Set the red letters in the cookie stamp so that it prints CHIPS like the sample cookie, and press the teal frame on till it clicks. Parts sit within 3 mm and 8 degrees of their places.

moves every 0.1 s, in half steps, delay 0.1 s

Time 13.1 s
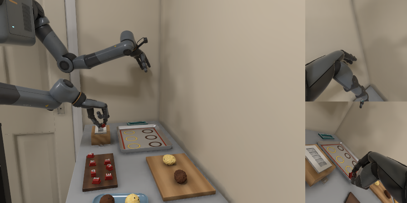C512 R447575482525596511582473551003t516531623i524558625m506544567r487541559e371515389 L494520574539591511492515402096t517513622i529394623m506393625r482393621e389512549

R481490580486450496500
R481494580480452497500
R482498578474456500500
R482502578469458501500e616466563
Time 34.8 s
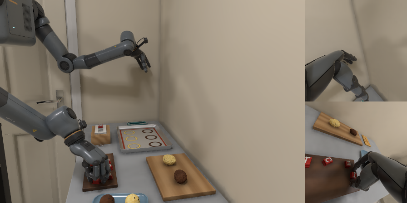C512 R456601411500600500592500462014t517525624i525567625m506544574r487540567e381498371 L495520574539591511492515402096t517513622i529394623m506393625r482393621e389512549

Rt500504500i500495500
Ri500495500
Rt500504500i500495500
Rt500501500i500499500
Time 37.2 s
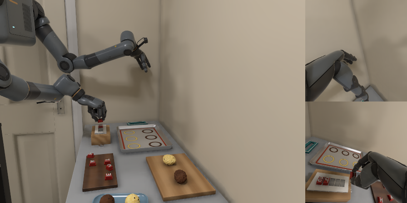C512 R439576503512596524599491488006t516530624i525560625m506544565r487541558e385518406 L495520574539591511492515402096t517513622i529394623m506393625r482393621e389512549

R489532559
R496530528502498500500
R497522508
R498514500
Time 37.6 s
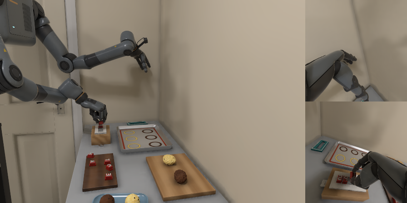C512 R437583514509596525599493491006t516530624i525560625m506544565r487541558e386520419 L495520574539591511492515401096t517513622i529394623m506393625r482393621e389512549

hold
R500504500
hold
hold
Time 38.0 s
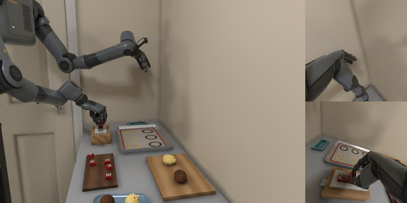C512 R437585514509596525599493491006t516530624i525560625m506544565r487541558e386520419 L495520574539591511492515402096t517513622i529394623m506393625r482393621e389512549

hold
hold
R499506496502504498500
R497512495504506499500
R496516497504504499500
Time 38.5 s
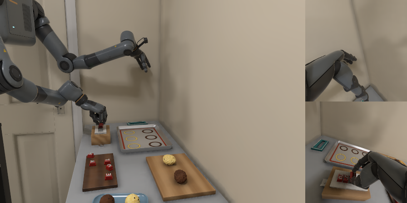C512 R437585514510596526599492490006t516530624i525560625m506544565r487541558e385520419 L495520574539591511492515402096t517513622i529394623m506393625r482393621e389512549

R500516500t503507498r500501500
R500512500
R500508500
R498506498
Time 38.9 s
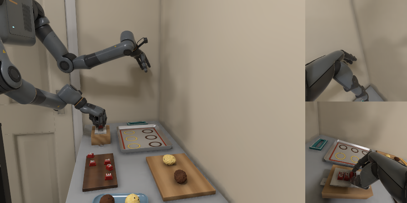C512 R436588514511596527599492488006t517530624i525560625m506544565r487542558e384521420 L495520574539591511492515401096t517513622i529394623m506393625r482393621e389512549

R499502496
R497498495
R496498497498500502500
R500500502485502506500
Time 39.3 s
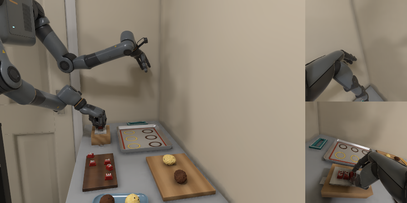C512 R436589513511596527599492488006t518530623i525560625m506544565r487542558e384521419 L495520574539591511492515401096t517513622i529394623m506393625r482393621e389512549

R503502507472502510500
R502502510466502509500e515494557
R500500510467502507500e515492559
R501500508477502504500
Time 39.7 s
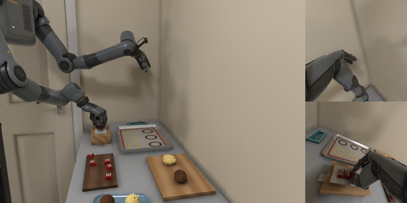C512 R436590514506599510599495487006t518530623i525561625m506544565r487542558e386520427 L495520574539591511492515402096t517513622i529394623m506393625r482393621e389512549

R499500504490500502500
R500500498496500501500t501506499i499492497
hold
hold
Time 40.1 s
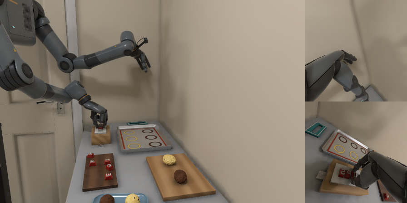C512 R436590515504600499599496488005t518531623i525561625m506544565r487542558e387519433 L495520574539591511492515401096t517513622i529394623m506393625r482393621e389512549

hold
Rt501505499i500494498
R498500500t501502500i500498500
Rt500499500i500501500
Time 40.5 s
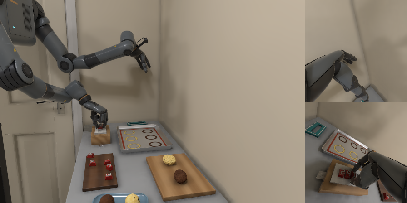C512 R436590515504600499599496487006t517530624i525560625m506544565r487542558e387519433 L495520574539591511492515401096t517513622i529394623m506393625r482393621e389512549

Rt500498500i500501500
Rt500497500i500501500
Rt500497500i500502500
Rt500494500i500507500m500500502r500500501
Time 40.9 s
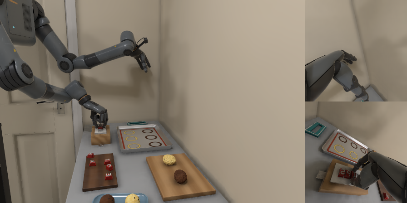C512 R436589514504600499599496487008t517529624i525562625m506544565r487542558e387519433 L495520574539591511492515401096t517513622i529394623m506393625r482393621e389512549

Rt500491500i501508500m500499505r500499504
Rt500491500m500499507r500498506
Rt500493500m500500506r500499505
Rt500495500m500501505r500499504
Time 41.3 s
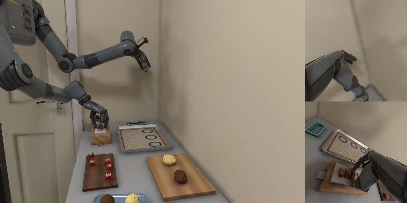C512 R436589514504600499599496487019t517521624i526570625m506543570r487541562e387519433 L495520574539591511492515401096t517513622i529394623m506393625r482393621e389512549

Rt500502500r500500503
R500496500t500504500m500500502
R501482496
R500468486
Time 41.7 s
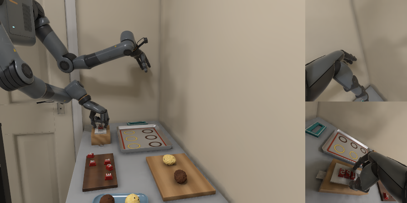C512 R436590515504600499599496487022t517519624i526571625m506544574r487540566e387519433 L495520574539591511492515401096t517513622i529394623m506393625r482393621e389512549

R500456462502504498500
R499452431507508497500
R497466404511514496500e481502402
R498484386511518494500e474496393
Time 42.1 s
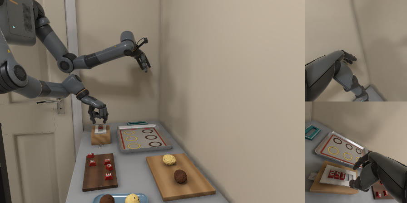C512 R436580506505600501599496485019t517522624i526571625m506544575r487540567e385521423 L495520574539591511492515401096t517513622i529394623m506393625r482393621e389512549

R497500380507518495500e467490402
R498514382500520500500e467486416
R500528387495520507500e472484435
R500538395492518513500e476486448
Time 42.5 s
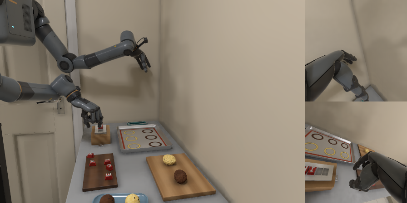C512 R436580481508600506595494471019t517522624i526571625m506544575r487540567e379519401 L495520573539591511492515402096t517513622i529394623m506393625r482393621e389512549

R500544411492516511500e484488463
R500548433495512507500
R500544460
R499534482498502502500
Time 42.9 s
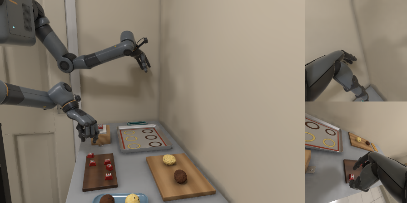C512 R436588463501600501592499461019t517522624i526571625m506544575r487540567e375516393 L495520574539591511492515401096t517513622i529394623m506393625r482393621e389512549

R499520496
R500510502
hold
hold
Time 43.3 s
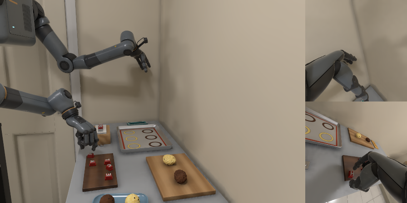C512 R435594459500600500591500459019t517522624i526571625m506544575r487540567e374516393 L495520574539591511492515401096t517513622i529394623m506393625r482393621e389512549

hold
R513504492500498500500
R526512488500496500500
R520522491
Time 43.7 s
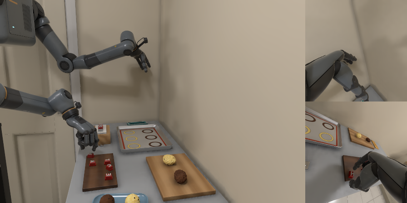C512 R437595458500600500591500460019t517522624i526571625m506544575r487540567e375516393 L494520574539591511492515402096t517513622i529394623m506393625r482393621e389512549

R507530497
R500526500
R498518500
R498510502
